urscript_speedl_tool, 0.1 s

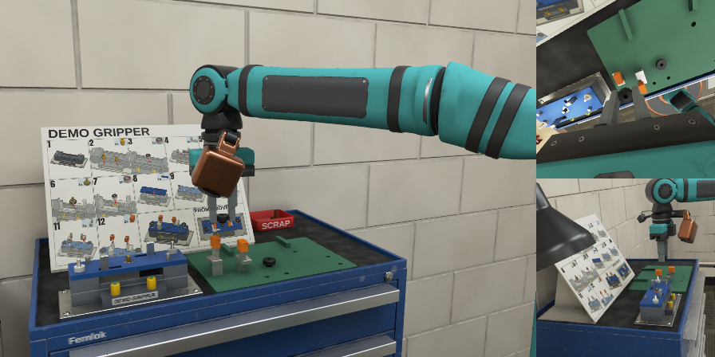R -82 213 806, 0 100 0, 96 -1 27, 23. Camera 323, 0 18 98, 100 -1 0

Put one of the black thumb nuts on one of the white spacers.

speedl(in_tool([0.030, -0.208, 0.010, -0.04, -0.08, -1.36]), a=5)
rq_move(255)
